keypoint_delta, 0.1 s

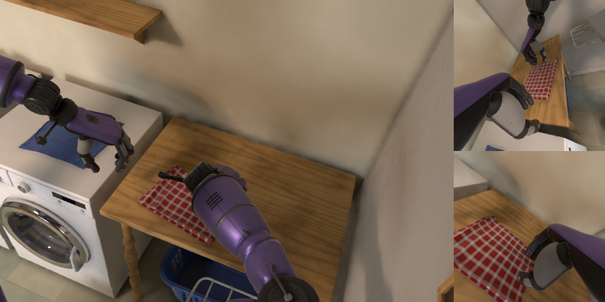R 56 1139 870, 0 100 0, 45 0 89, 55, tips 26 40 218, 37 121 219, 7 121 219, -22 122 212, -48 127 191. L -328 1057 949, 0 100 0, -98 0 -22, 51, tips 26 -43 218, 37 -121 219, 7 -121 219, -22 -121 213, -48 -125 191. Camera 1222, 7 70 71, 100 -9 0

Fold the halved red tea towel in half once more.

R493492520511500507487500494t501511498i499493499m500496499r500499500l500498500 L506505500504500504497500495t500499500i500500500m500500500r500500500l500500500
